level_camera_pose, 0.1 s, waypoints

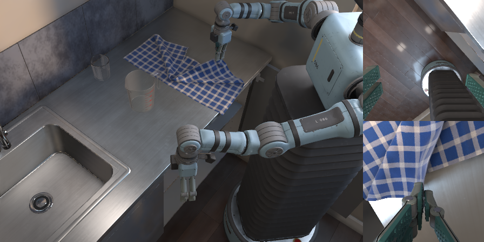R 210 1098 1254, 3 100 -4, -55 5 84, 2. L 51 1035 581, 0 100 0, -12 0 99, 120. Camera 2090, 3 78 62, 100 -4 0
R553775564503600496445505584002 L513759395500600500488500599120

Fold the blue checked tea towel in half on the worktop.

R553770559505599491460510591000
